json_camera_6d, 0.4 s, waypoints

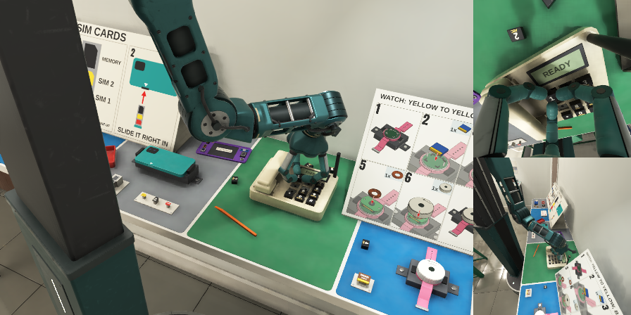R 152 54 1074, -13 83 55, 10 56 -82, 16, tips 0 -18 137, 14 8 136, -14 8 136. Base. Camera 734, 0 -79 -61
{"arm": {"position": [0.152, 0.054, 1.074], "rotation": [0.987, 0.052, 0.150, 0.096, 0.557, -0.825], "gripper": 0.016, "thumb": [0.000, -0.018, 0.137], "index": [0.014, 0.008, 0.136], "middle": [-0.014, 0.008, 0.136]}, "base": [0.000, 0.000, 0.000]}

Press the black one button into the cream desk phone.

{"arm": {"position": [0.152, 0.054, 1.074], "rotation": [0.987, 0.053, 0.150, 0.095, 0.557, -0.825], "gripper": 0.018, "thumb": [0.000, -0.019, 0.137], "index": [0.015, 0.008, 0.136], "middle": [-0.015, 0.008, 0.136]}, "base": [0.000, 0.000, 0.000]}
